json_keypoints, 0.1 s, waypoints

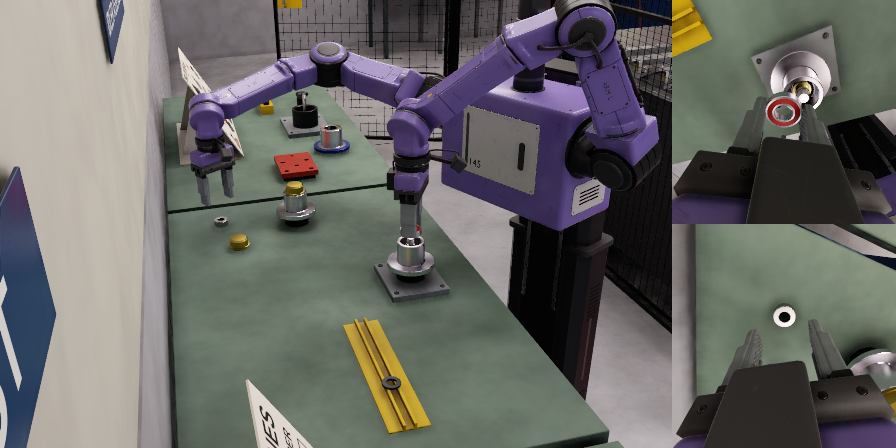R 511 -540 77, -1 0 -100, -100 -10 1, 55. L 360 -11 143, 0 1 -100, -81 -58 -1, 41. Base. Camera 1215 911 766, -53 -73 -44, -80 60 -4
{"right": {"points": [512.0, -540.1, 197.4, 548.8, -535.9, 77.2, 473.8, -543.3, 77.5]}, "left": {"points": [359.6, -11.9, 262.6, 335.4, -28.6, 142.4, 384.9, 6.7, 142.9]}, "base": [0.0, 0.0, 0.000]}

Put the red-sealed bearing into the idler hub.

{"right": {"points": [512.1, -540.3, 197.1, 548.9, -536.1, 76.9, 473.9, -543.5, 77.3]}, "left": {"points": [341.5, -29.8, 245.7, 321.6, -44.4, 125.6, 362.9, -14.8, 125.9]}}
